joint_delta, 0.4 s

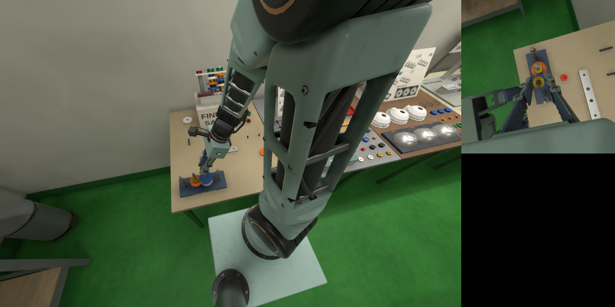R joints -27 8 -20 143 49 38 55, 304 158 165, -2 42 -91, 100 1 -1, 27. Torso joints 380. Base. Camera -11 119 704, 54 -13 -83, -23 -97 0

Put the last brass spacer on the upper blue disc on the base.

R500502503504510494492491
